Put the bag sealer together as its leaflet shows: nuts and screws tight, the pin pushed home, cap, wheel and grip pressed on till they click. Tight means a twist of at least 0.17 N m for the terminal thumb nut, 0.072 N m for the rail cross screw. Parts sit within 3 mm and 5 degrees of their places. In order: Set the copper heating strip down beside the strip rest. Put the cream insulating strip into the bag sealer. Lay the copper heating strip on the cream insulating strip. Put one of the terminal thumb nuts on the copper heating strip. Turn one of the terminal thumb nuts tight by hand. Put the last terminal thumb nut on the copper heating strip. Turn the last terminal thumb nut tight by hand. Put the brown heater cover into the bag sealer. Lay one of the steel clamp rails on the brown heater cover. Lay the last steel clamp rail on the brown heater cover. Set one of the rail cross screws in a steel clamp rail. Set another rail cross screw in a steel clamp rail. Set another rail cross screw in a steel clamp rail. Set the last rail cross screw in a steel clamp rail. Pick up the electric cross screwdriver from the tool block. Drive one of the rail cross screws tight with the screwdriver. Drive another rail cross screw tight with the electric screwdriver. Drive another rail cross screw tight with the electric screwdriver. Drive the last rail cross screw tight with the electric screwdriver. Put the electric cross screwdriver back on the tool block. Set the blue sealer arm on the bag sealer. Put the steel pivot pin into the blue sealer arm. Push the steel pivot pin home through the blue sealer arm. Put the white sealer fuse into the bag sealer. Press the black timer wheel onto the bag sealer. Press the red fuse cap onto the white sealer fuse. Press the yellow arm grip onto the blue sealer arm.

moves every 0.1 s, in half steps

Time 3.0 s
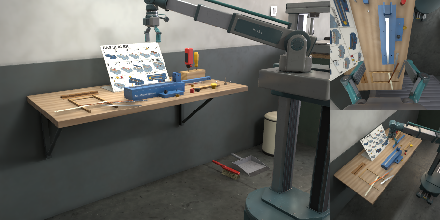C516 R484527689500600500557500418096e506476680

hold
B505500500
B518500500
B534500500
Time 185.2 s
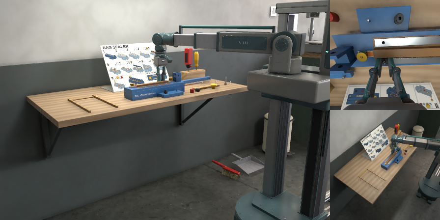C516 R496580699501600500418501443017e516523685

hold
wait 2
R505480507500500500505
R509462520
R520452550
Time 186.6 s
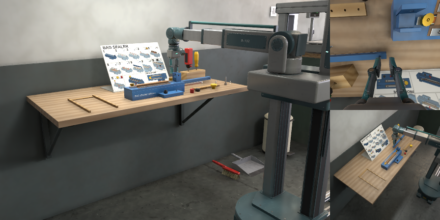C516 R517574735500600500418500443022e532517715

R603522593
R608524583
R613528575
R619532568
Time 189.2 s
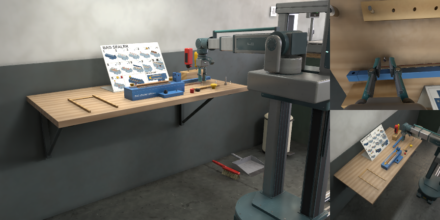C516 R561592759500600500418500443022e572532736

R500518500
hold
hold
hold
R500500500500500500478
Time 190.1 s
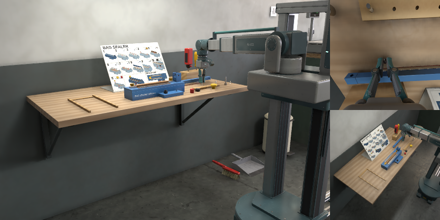C516 R561594759500600500418500443008e572534736

hold
hold
hold
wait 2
R502478493
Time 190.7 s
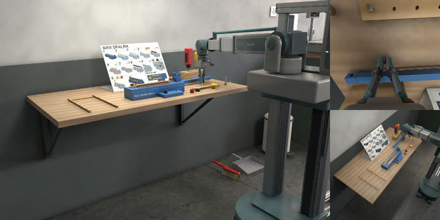C516 R561594759500600500418500443008e572534736

R503454480
R505436447
R504432416
R501438387
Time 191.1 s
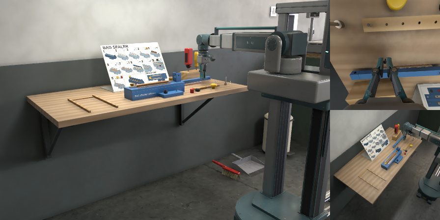C516 R562584750500600500418500443008e573527730

R495448372
R488460364
R479468361
R469472363
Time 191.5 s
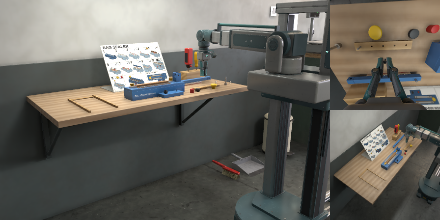C516 R560577729501600500418501443008e573521710

R459474364
R447476366
R433478371
R418482382
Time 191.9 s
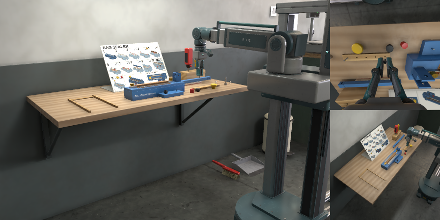C516 R551573708501600501418501443008e568518690

R406488395
R390490411
R377492427
R366494443
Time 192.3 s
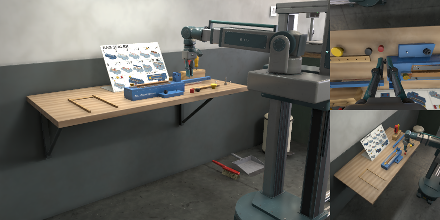C516 R533572693501600500418501443008e554516678

R360498458
R365504471
R374508480
R399510489
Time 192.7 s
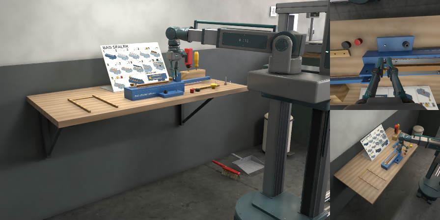C516 R512572689501600500418501443008e534516675

R421512494
R451514498
R470514500
R485514501
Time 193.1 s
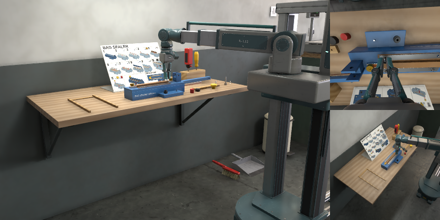C516 R504574688501600500418500443008e525518675

R494510500
R498508501
hold
hold
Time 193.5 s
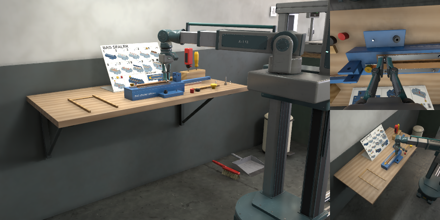C516 R503576689500600500418500443008e524519675

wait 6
R501502502
R501506502
R501510502
R501512502
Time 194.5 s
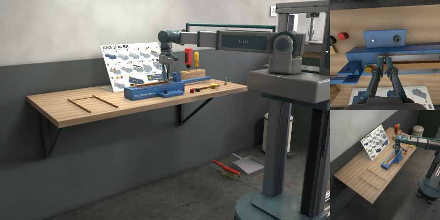C516 R503577689500600500418500443008e524520676

hold
R501506502
R500506500
R502506499
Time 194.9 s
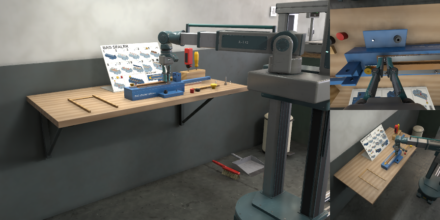C516 R503578689500600500418500443008e524521676

hold
hold
hold
R500504500
R500506500
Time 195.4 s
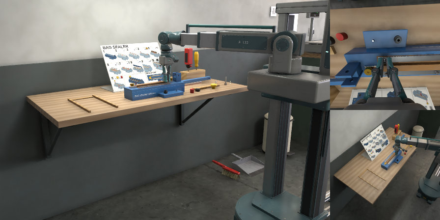C516 R504578689500600500418500443008e524521676

R500508500
R500508500
R499508498
hold
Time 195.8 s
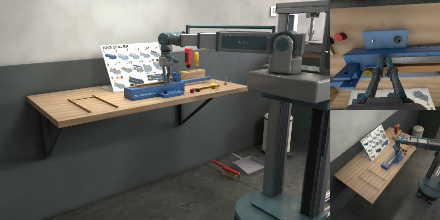C516 R503580689500600500418500443008e524522676

R502502499
hold
hold
R502498499500498500514
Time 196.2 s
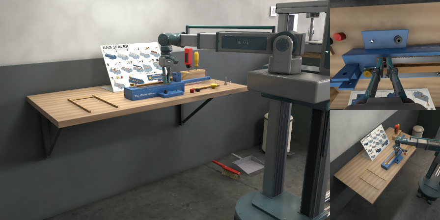C516 R503580689500600500418500443008e524523676

R502498499500498500509
hold
R500498500500500500500
hold
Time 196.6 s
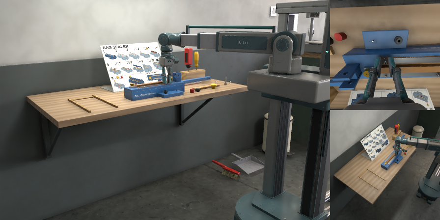C516 R504580689500600500418500442017e525523675

R500500500
hold
hold
R500478500500500500505
R500452500
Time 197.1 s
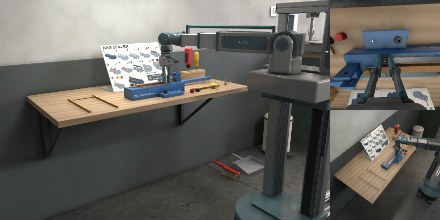C516 R504578689500600500418500443018e525522675

R500420500
R500406500
R501424502
R501456502
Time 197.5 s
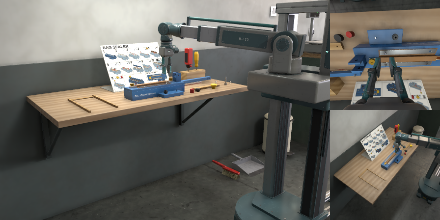C516 R504565689500600500418500443022e525511676

hold
hold
hold
hold
B497500500
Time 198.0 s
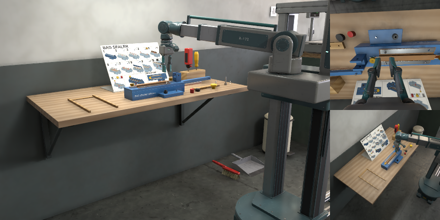C516 R504564689500600500418500443022e525509676

B490500500
B480500500
R503498501 B469500500
B459500500
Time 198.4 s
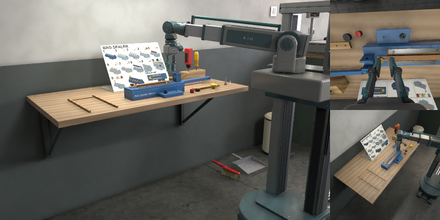C516 R512564695500600500418500443022e531509680

B451500500
B444500500
B438500500
B434500501
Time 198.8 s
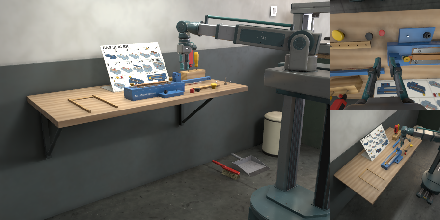C516 R532564709500600500418500443022e550509694

B433500501
B433500500
B434500500
B436500500
